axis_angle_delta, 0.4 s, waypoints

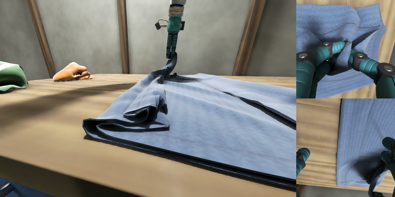R 422 -92 1010, 23 5 -97, -39 92 -5, 109, tips 0 -64 146, 12 62 147, -12 62 147. L 707 165 935, 26 13 -96, 94 20 28, 0, tips 0 6 142, 12 -7 144, -12 -7 144. Base. Head 25 18. Camera 171 39 878, 86 40 -31, 42 -91 0

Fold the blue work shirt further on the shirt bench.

right position: 0.0 0.0 0.0; gripper: 11.0; thumb: 0.0 0.0 0.0; index: 0.0 0.0 0.0; middle: 0.0 0.0 0.0
left position: 0.7 -4.0 -4.4; rotation: 0.83 0.51 0.25 2.0; thumb: 0.0 -2.2 -1.4; index: 0.0 2.0 -1.0; middle: 0.0 1.9 -1.0
base: 0.0 0.0 0.0
head: -0.1 0.0
